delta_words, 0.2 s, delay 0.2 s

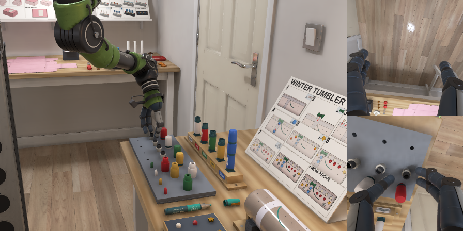R -67 485 1211, 0 100 0, -56 0 83, 39, tips 0 -28 146, 12 26 147, -12 28 147. L -472 280 1875, 0 100 0, -93 0 -36, 126, tips 0 75 145, 12 -74 147, -12 -74 147. Base. Camera 519, 1 33 94, 100 -2 0

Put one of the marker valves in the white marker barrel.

R down 6 near 1 close 14t500508500i500494500m500492500 L right 0 tipaway 0 B500500500
